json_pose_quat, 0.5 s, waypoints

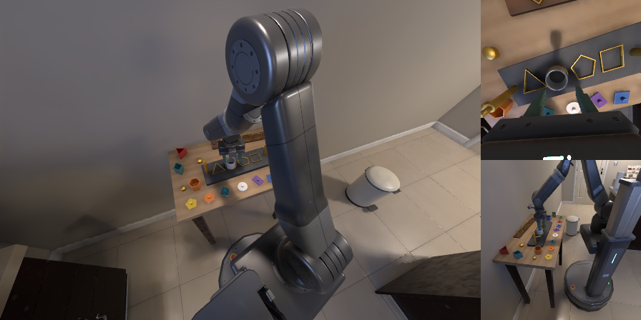R 112 462 914, 0 0 -100, 89 -45 0, 58. Base. Head 54 52. Camera -127 64 1519, 35 49 -79, 81 -58 0
{"arm": {"position": [0.112, 0.462, 0.914], "rotation": [0.001, 0.851, 0.525, 0.001], "gripper": 0.058}, "base": [0.000, 0.000, 0.000], "head": [0.950, 0.915]}

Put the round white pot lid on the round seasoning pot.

{"arm": {"position": [0.097, 0.357, 0.868], "rotation": [0.002, 0.797, 0.604, 0.001], "gripper": 0.030}, "base": [0.000, 0.000, -0.001]}
